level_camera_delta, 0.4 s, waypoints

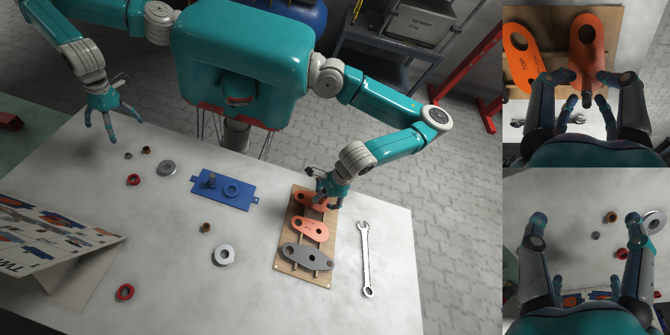R -353 569 521, 0 100 0, 25 0 -97, 126, tips 0 -73 123, 72 0 123, 0 72 123, -72 0 123. L 321 642 341, 0 100 0, -47 0 88, 43, tips 0 28 123, 28 0 123, 0 -28 123, -28 0 123. Base. Camera 703, 11 82 56, 99 -13 0

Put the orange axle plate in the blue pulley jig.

R501500500t500500500r500500500 L500502500500499500500t500500500i500500500m500500500r500500500 B500500500
